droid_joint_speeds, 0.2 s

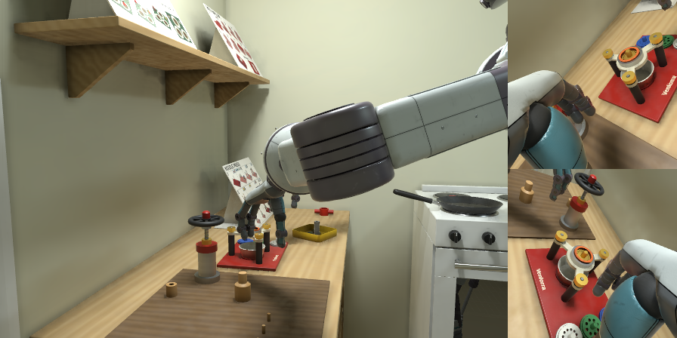R joints 89 61 -85 96 94 -46 -23, 717 -279 160, 0 0 -100, 61 79 0, 45, tips 21 13 153, 22 103 155, 9 54 92. L joints 86 45 -87 114 42 -61 57, 665 60 144, 0 -1 -100, -93 37 -1, 100, tips 22 2 153, 34 -119 155, 9 -119 154. Torso joints 525. Base. Camera 282 1089 457, 37 -92 -12, -93 -37 -1

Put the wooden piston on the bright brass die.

[0.07, 0.00, -0.11, 0.00, 0.03, 0.05, 0.00, 0.62, 0.000, 0.000, 0.000, 0.000, 0.000, 0.000, 0.000, 0.000, 0.000, 0.01, 0.22, 0.00, 0.04, 0.05, 0.03, 0.05, 0.30, 0.000, -0.035, -0.001, 0.000, 0.034, -0.001, 0.000, 0.037, 0.000, 0.003, 0.000, 0.000, 0.00]
